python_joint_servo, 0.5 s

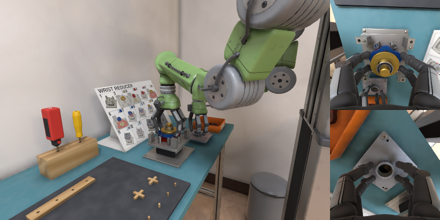R joints 0 -26 13 109 140 119 6, 312 -194 33, 0 1 -100, -71 71 1, 48, tips 19 -32 147, 18 32 147, -18 31 146, -18 -31 146. L joints -33 -18 36 88 131 134 -17, 361 11 98, 0 0 -100, 100 -1 0, 66, tips 18 42 146, 18 -41 146, -18 -42 147, -18 43 146. Torso joints 833. Base. Camera 47 582 350, 48 -84 -25, -87 -50 -2
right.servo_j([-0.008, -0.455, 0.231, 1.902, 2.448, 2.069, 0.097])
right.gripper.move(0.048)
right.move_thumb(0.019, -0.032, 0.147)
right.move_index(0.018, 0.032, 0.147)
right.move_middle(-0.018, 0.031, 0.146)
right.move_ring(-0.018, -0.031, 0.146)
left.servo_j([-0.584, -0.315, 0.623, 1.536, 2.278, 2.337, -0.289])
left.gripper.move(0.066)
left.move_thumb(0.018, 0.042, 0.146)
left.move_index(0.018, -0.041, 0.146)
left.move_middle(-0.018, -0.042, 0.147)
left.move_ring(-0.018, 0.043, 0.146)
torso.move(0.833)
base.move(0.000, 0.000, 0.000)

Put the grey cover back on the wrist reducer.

right.servo_j([-0.007, -0.448, 0.216, 1.887, 2.470, 2.030, 0.118])
right.gripper.move(0.031)
right.move_thumb(0.019, -0.023, 0.147)
right.move_index(0.018, 0.023, 0.147)
right.move_middle(-0.018, 0.023, 0.146)
right.move_ring(-0.018, -0.025, 0.146)
left.servo_j([-0.586, -0.312, 0.613, 1.535, 2.286, 2.324, -0.278])
left.gripper.move(0.051)
left.move_thumb(0.018, 0.021, 0.143)
left.move_index(0.018, -0.010, 0.139)
left.move_middle(-0.018, -0.011, 0.140)
left.move_ring(-0.018, 0.010, 0.139)
